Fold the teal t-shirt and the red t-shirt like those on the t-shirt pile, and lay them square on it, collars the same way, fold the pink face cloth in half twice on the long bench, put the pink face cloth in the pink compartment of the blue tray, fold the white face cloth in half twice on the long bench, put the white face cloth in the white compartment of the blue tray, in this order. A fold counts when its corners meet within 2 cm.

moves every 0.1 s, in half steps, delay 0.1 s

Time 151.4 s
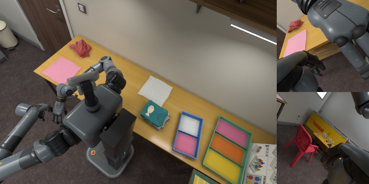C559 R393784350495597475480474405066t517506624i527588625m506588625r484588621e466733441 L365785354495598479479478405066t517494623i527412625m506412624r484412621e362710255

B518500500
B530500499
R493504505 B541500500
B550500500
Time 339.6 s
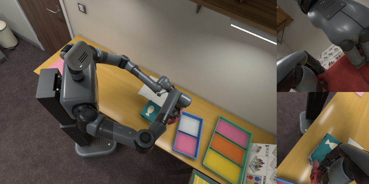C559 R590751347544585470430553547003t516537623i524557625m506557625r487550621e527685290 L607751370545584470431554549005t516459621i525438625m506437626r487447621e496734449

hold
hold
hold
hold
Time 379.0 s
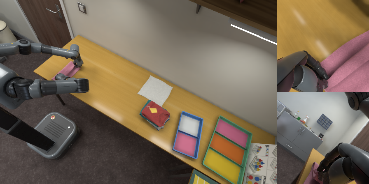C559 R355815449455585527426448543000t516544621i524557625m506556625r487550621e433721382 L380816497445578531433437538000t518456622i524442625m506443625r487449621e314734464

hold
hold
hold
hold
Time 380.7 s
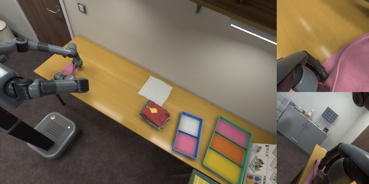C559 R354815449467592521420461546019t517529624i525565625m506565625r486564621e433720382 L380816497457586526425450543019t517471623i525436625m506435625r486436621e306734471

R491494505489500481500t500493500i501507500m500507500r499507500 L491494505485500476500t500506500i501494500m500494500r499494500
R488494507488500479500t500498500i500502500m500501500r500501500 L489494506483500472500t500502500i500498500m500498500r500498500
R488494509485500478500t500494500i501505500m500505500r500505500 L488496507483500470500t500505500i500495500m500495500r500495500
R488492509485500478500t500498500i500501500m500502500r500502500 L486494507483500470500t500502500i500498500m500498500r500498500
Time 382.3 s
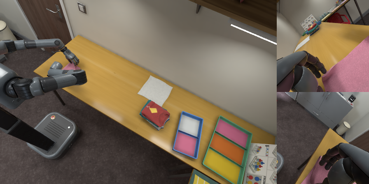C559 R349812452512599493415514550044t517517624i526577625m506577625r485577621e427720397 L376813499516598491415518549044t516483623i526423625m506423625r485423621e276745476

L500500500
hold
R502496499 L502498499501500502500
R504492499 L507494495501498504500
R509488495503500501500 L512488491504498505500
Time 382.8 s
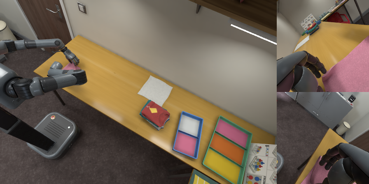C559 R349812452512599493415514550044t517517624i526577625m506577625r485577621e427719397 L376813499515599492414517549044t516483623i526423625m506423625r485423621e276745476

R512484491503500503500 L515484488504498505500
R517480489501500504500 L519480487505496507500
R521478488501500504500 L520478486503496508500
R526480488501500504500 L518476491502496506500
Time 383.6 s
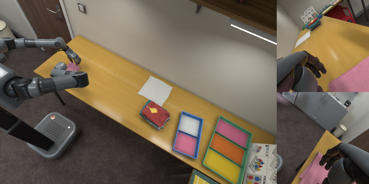C559 R359804448507600497414508551044t517517624i526577625m506577625r485577621e433711387 L382805496508600496410509543044t516483623i526423625m506423625r485423621e277741478

R579480488504504505500t500501500i500499500r500499500 L486476492500488500500
R592478496504504505500 L485476488500486500500
R599478502501506504500m500499500 L484478487500484500500e462490506
R600478510501508504500t500501500i500499500r500499500 L483480487500484500500e462490506
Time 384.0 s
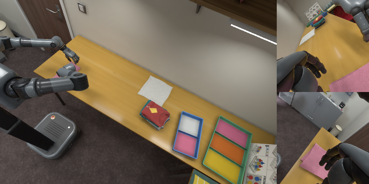C559 R377799447503600500416503554043t517517624i526576625m506576625r485576621e436700375 L379800494509600498406509534044t516483623i526423625m506423625r485423621e270740479

R597482514501508504500 L479482490500482500500r500501500e460494502
R587486521501506502500t500501500i500499500 L474486486500480500500e457498499
R577490529501506502500m500499500r500499500 L467488480499478503500t500499500i500501500
R568498541500508500500t500505500i500498500m500498500 L459486475499474504500m500501500r500501500
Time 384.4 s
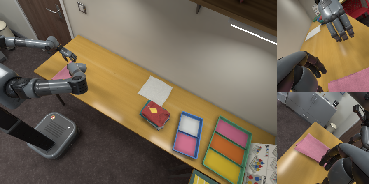C559 R397796450501600501419500558041t517518624i526575625m506575625r485576621e437697368 L374796491509600499402509520044t516483623i526423625m506423625r485423621e262739480

R564506551498508501500t500502500r500498500 L452484473499470504500t500498500i500502500m500503500r500502500
R562512558498510501500t500504500i500497500r500499500e497524539 L449484472500468506500t501494500i500503500m500502500
R561514563499512498500t500501500i500499500r500499500e495522544 L449486472500468506500t500498500m500502500r500502500
R559514563501510497500t500499500e494526547 L452488473500472506500t500495500i500503500m500502500
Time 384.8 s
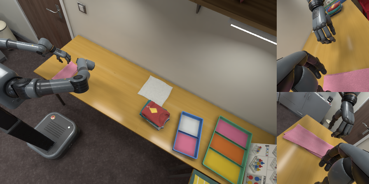C559 R411797462500600500423500564035t517521624i526573625m506574625r485574621e437701372 L364793486505600501400505498038t517480623i526426625m506425625r485425621e249739477

R554514559502508499500t500499500r500499500e491528544 L459490475498476507500t500493499i500505499m500503499r500502500
R539512548502508499500 L470494481498482505500t500501500i500501500m500501500r500501500
R524510532 L479498489499488503500i500499500
R512506515499502498500 L490498495501494502500
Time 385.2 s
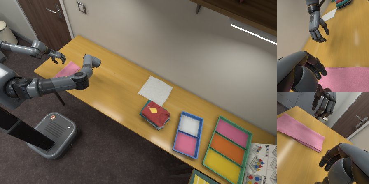C559 R420800473500600500427500568036t517521624i526573625m506573625r485573621e435707382 L355791481501600501402501482032t517477623i526429624m506427624r485427621e241740473

R504502505
hold
hold
L499502496500504500500i500499500
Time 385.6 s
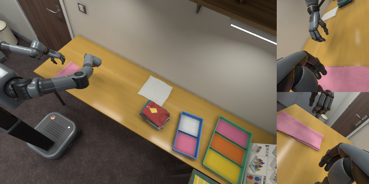C559 R421801474501600500427500568036t517521624i526573625m506573625r485573621e434708384 L355791481501600501402501480036t517480623i526427625m506427625r485427621e240741473

L499504492503508501500t500501500i500498500m500499500r500499500
L498508484507514502500
L496510478511518500500t500502500i500498500m500498500r500498500
L494514472512522498500
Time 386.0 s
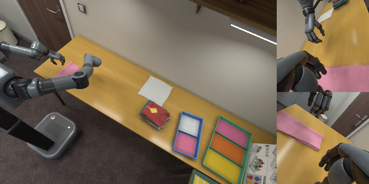C559 R422801474501600500427500568036t517521624i526573625m506573625r485573621e434708384 L354792478500600504401501488038t517480623i526426625m506426625r485426621e240740473

L494516466514526497500t500503500i500498500m500497500r500498500
L493518464515530499500m500498500r500498500
L493516464516530498500t500503500i500498500m500498500r500498500
L491518463516530496500r500498500
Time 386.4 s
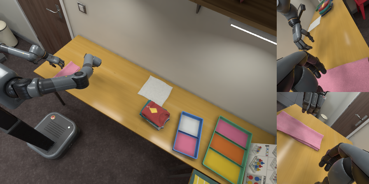C559 R421800474501600500427500568036t517521624i526573625m506573625r485573621e434708384 L353796472503599515400502508043t517483623i526424625m506423625r485424621e238741472

L488520462515530494500t500502500i500498500m500498500r500498500
L490520461515530494500
L491520463515530494500t500502500i500498500m500498500r500498500
L491520465512530493500
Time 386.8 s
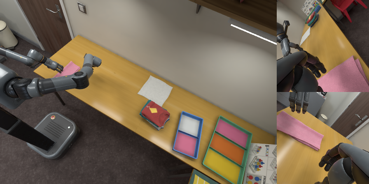C559 R422800474501600500427500568036t517521624i526573625m506573625r485573621e434708384 L351800464511596525405504530047t516485623i526422625m506421625r485422621e236741470

L490522467511528494500
L493522470509524495500
L495522474509520495500
L495524476509518495500
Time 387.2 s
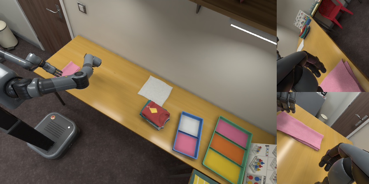C559 R422801474501600500427500568036t517521624i526573625m506573625r485573621e434708384 L350804457521593529413505549049t516486623i527421625m506420625r484420621e233741469

L495526476507518495500
L496528478505518496500
L497526480507516495500
L498526482507516495500
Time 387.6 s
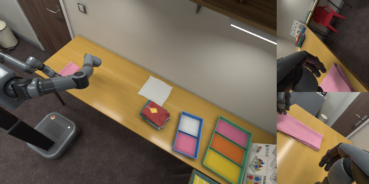C559 R422800474501600500427500568036t517521624i526573625m506573625r485573621e434708384 L350810453528591531420505560049t516486623i527421625m506420625r484420621e233743468

L496526482505516496500
L494522485503512497500
L495520487503510497500
L497516491503508497500
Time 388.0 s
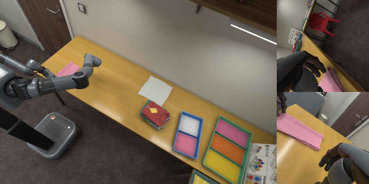C559 R422801474501600500427500568036t517521624i526573625m506573625r485573621e434708384 L349815449534589531427504568049t516486623i527421625m506420625r484420621e233744467

L497512492
L499506496500502500500
hold
hold
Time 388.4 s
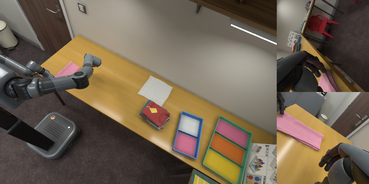C559 R422800474501600500427500568036t517521624i526573625m506573625r485573621e434708384 L349817448536588531429504570049t516486623i527421625m506420625r484420621e233745466

hold
L500502500
L501506502i500499500m500499500r500499500
L503510501
L504512501500498500500t500501500
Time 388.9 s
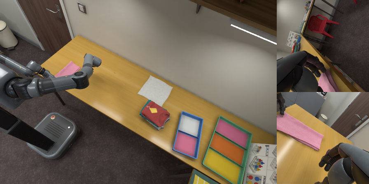C559 R422800474501600500427500568036t517521624i526573625m506573625r485573621e434708384 L349818448536588531429504570050t516486623i527420625m506420625r484420621e233745466

L504512499
L502512499
L502510499
L502508499t501500500
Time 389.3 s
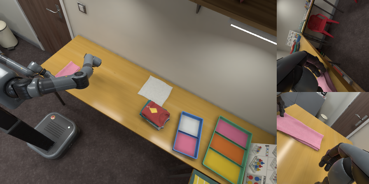C559 R422800474501600500427500568036t517521624i526573625m506573625r485573621e434708384 L350820448536588531428504570051t516487623i527420625m506420625r484420621e234747465

Li500499500
L501506502500498500500t502502500i500497500m500498500r500498500
L499506503i500496500
R500500500 L497506503500496500500t502503501i500496500m500497500r500497500
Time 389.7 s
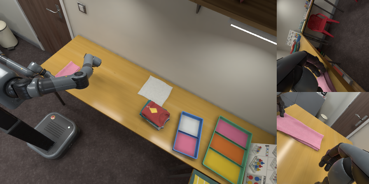C559 R421800474501600500427500568036t517521624i526573625m506573625r485573621e434708384 L350820448536588532428504569052t516488623i527419625m506419625r484419621e234748465

L494504502t502504501i500495500
L494504502498496501500t502505501m500498500r500498500
L497506503498496501500t502507500i501494500m500497500r500497500
L497506503500496500500m500498500r500498500
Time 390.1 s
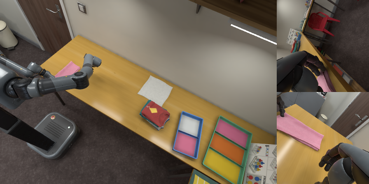C559 R421800474501600500427500568036t517521624i526573625m506573625r485573621e434708383 L349820448535588533426504567056t516489624i527416625m506416625r484416621e233748464

L495506504500496500500t503510500i501494500m500497500r500497500
hold
L495506504498496501500t503511499i501494500m500497500r500497500
Lt503511499i500495500m500496500r500496500
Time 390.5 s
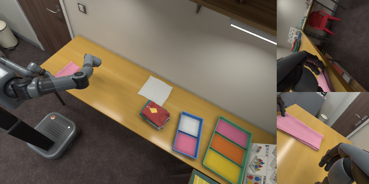C559 R422800474501600500427500568036t517521624i526573625m506573625r485573621e434708383 L349820449534588534425504566066t516494624i528409625m506413625r484413621e232749463

L494504502500496500500t504510499i500499500
L494504502i500502500
Lt502501500i500501500m500501500r500501500
Lt501490501i500503501m500503500r500505500
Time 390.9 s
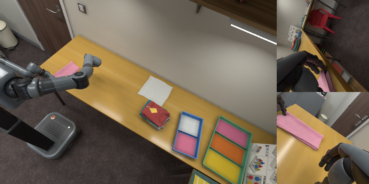C559 R421800474501600500427500568036t517521624i526573625m506573625r485573621e434708383 L348820449533588535424504564077t517503623i528408625m506409625r484410621e231750461

Lt501483501i500506501m500504500
Lt501480501i499508501m500504500
Lt502486500m500503500r500502500
Lt502494500i500504500m500504500r500504500
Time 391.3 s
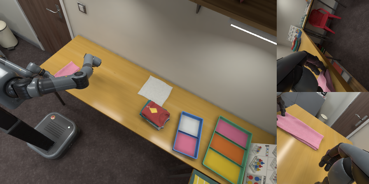C559 R421800474501600500427500568036t517521624i526573625m506573625r485573621e434708384 L348820449533588535424504564058t515488624i527413626m506414625r484414621e231750461

Li500503499m500504500r500505500
Lt501500500m500504500r500506500
Lm500503500r500505500
Li500502500m500503500r500504500
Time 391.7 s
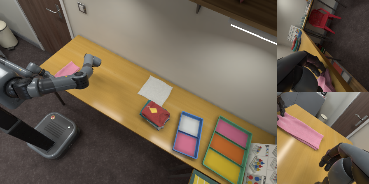C559 R421800474501600500427500568036t517521624i526573625m506573625r485573621e434708384 L348820449533588535423504564052t515486624i527417625m506418625r484420621e231750461

Lr500503500
Lm500502500r500503500
hold
L499502503t501501500i500499500m500499500r500499500
L499498503i500501500m500499500r500497500
L498492501t501507500i500496500m500493500r499490500
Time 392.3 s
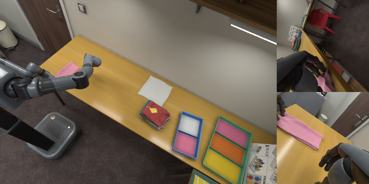C559 R421800474501600500427500568036t517521624i526573625m506573625r485573621e434708383 L348820449533588535423504564050t515486624i527418625m506421625r485424621e231750461

L500486500t501502500i500501500m500498500r500495500
L500482500t501506500i500497500m500495500r499493500
L499480498t501501500i500500499m500499500r500498500
L498478501499496503500i500499500
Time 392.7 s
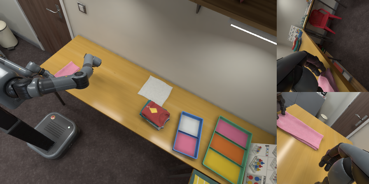C559 R421800474501600500427500568036t517521624i526573625m506573625r485573621e434708383 L348818449533588535423504564057t516490624i527416625m506416625r484417621e231748462

L499476504495490504500t500498500i500501500m500501500
L500476511491482505500t500496500i500502500r501506500
L498476518490474508500t500499500i500501500r500503500
L497476520489470510500t500497500i500502500m500501500r500502500
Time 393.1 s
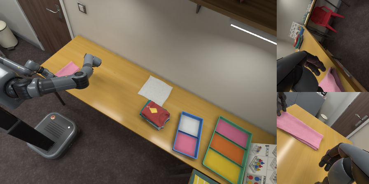C559 R421800474501600500427500568036t517521624i526573625m506573625r485573621e434708383 L347813450529590534419504558057t517490624i527416625m506416625r484416621e230747462

L497480520488468509500t500488499i499507500m500504499r500501500
L499482520486466507500t500497500i500503500m500503500
L499484520486466507500t500493500i500505500m500503500r500503500
L497484520486468507500t500503500i500500501m500503500
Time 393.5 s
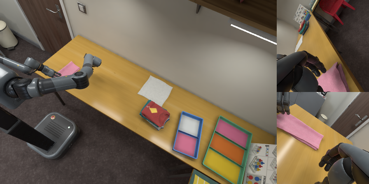C559 R421800474501600500427500568036t517521624i526573625m506573625r485573621e434708383 L346809454515594530407503537045t517482623i526422625m506419624r484419621e230749461

L497482520485468506500t500501500i500501500m500501500
L497482520485468506500m500502500r500501500
L495484521484468504500m500501500r500501500
L495488517488472502500m500502500
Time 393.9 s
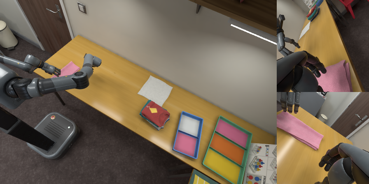C559 R421800474501600500427500568036t517521624i526573625m506573625r485573621e434708384 L345805459504598521401501514045t517484623i526423625m506421625r485422621e231751460

L496492512492480501500
L498494505496490501500
L499498503
hold
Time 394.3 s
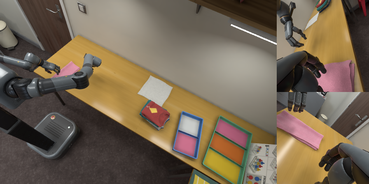C559 R421800474501600500427500568036t517521624i526573625m506573625r485573621e434708384 L344803461500599515400500498044t517484623i526423625m506423624r485422621e230752459

hold
R493500494502500499500 L497500499498502501500
R486500484503500497500 L494502500496506501500t500502500i500499500m500499500r500499500
R473502472504498494500 L490504502497510503500
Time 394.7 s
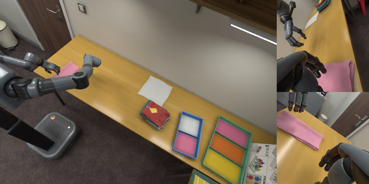C559 R421801473501600501427500568036t517521624i526573625m506573625r485573621e434707383 L344803461500599514400500499044t517484623i526423625m506423624r485422621e231752459

R460502461507498491500 L487506500495514504500t500503500i500498500m500497500r500498500
R452506451509498488500 L485506499491518505500t500502500i500498500
R450506446508498486500e502450471 L483506500492520507500t500502500i500497500m500497500r500498500
R452506451509498488500e499454485 L485506501494518507500t500502500r500498500
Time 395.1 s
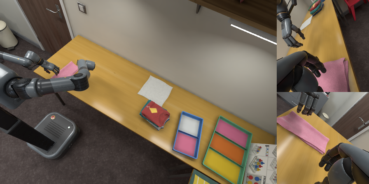C559 R413802465509599506426502568036t517521624i526573625m506573625r485573621e436702376 L341805461498600509401497511049t517486623i527421625m506420625r484420621e229747462

R456504461507496491500 L487506500494516507500
R457506465505496492500t500499500i500501500r500501500 L489506500496514506500
R451508460507496491500e509538450 L489506500496516506500t500502500i500499500m500499500r500498500
R445508454510496488500e512566423 L489508500494518507500t500501500m500499500r500499500
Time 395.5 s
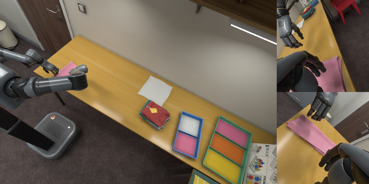C559 R403802456516598511425505566037t517520624i526573625m506573625r485574621e436695373 L338806461494600506403493523052t517488623i527419625m506419624r484419621e230742466

R449506453512498485500e506566430 L489508500496516506500t500501500i500498500m500498500r500498500
R449506461510498488500e498554449 L491508499497514503500t500501500i500499500m500499500
R449508472510496488500m500501500 L496508501499512503500
R448510481509496488500 L499508503498510501500
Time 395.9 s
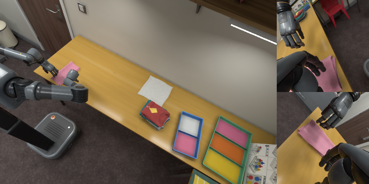C559 R392804447525595518424507565037t517520624i526574625m506573625r485574621e437708359 L336808461491600504407490534055t517489624i527417625m506417624r484417621e231739468

R448512485509496488500 L501510502498508501500
R444514486508496486500 L502512499500508500500
R444518486508496486500t500499500i500501500r500501500 L503512497500508500500
R441520485508496486500 L504512499500506500500
